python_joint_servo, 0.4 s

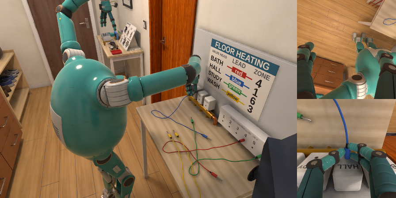R joints 94 40 -87 58 100 -80 -39, 593 -173 112, 1 0 -100, 27 96 0, 6, tips 0 -11 144, 12 11 145, -12 14 147. L joints 164 85 -114 95 -45 115 -48, 300 310 518, 0 0 -100, 0 -100 0, 126, tips 0 75 145, 12 -74 147, -12 -74 147. Torso joints 486. Base. Camera -294 -835 786, 51 66 -55, 77 -63 -3
right.servo_j([1.637, 0.694, -1.513, 1.006, 1.749, -1.395, -0.673])
right.gripper.move(0.006)
right.move_thumb(0.000, -0.011, 0.144)
right.move_index(0.012, 0.011, 0.145)
right.move_middle(-0.012, 0.014, 0.147)
left.servo_j([2.861, 1.487, -1.998, 1.661, -0.784, 2.009, -0.846])
left.gripper.move(0.126)
left.move_thumb(0.000, 0.075, 0.145)
left.move_index(0.012, -0.074, 0.147)
left.move_middle(-0.012, -0.074, 0.147)
torso.move(0.486)
base.move(0.000, 0.000, 0.000)

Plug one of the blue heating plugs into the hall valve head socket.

right.servo_j([1.638, 0.702, -1.513, 1.024, 1.747, -1.396, -0.659])
right.gripper.move(0.004)
right.move_thumb(0.000, -0.012, 0.145)
right.move_index(0.012, 0.011, 0.146)
right.move_middle(-0.012, 0.011, 0.146)
left.servo_j([2.863, 1.487, -1.997, 1.662, -0.783, 2.010, -0.844])
